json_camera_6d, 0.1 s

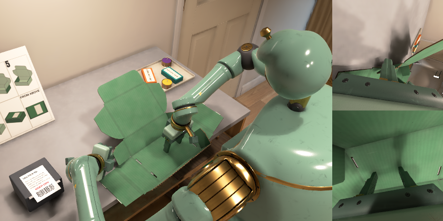R 25 128 1264, -18 66 73, -69 44 -57, 59. L -192 159 1174, 24 -6 97, 28 -95 -13, 0. Base. Camera 954, 8 -74 -67
{"right": {"position": [0.025, 0.128, 1.264], "rotation": [0.702, 0.605, -0.377, -0.690, 0.442, -0.573], "gripper": 0.059}, "left": {"position": [-0.192, 0.159, 1.174], "rotation": [-0.929, -0.301, 0.213, 0.278, -0.951, -0.133], "gripper": 0.000}, "base": [0.000, 0.000, 0.000]}

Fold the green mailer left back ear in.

{"right": {"position": [0.023, 0.138, 1.272], "rotation": [0.698, 0.607, -0.381, -0.693, 0.438, -0.572], "gripper": 0.060}, "left": {"position": [-0.157, 0.154, 1.160], "rotation": [-0.851, -0.404, 0.336, 0.378, -0.915, -0.143], "gripper": 0.000}, "base": [0.000, 0.000, 0.000]}
